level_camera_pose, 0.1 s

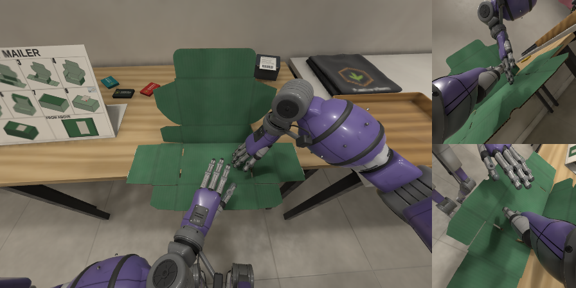R 159 437 247, 48 88 -1, -88 48 2, 29, tips 56 104 74, 26 144 97, 6 152 103, -18 145 97. L -3 469 144, 15 82 55, -30 57 -76, 30, tips 56 -104 74, 27 -144 97, 4 -153 103, -17 -145 97. Base. Head 0 55. Camera 1261, 0 82 57, 100 0 0
R540609312548588499412548502029t500500500i500500500m500500500r500500500 L499617286515582555470557424030t500500500i500500500m500500500r500500500 B500500500 E500500

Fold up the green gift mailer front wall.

R540610312550587499413550502029t500501500m498501499 L500615281516572567476569432029m501499499r500501501 E501499
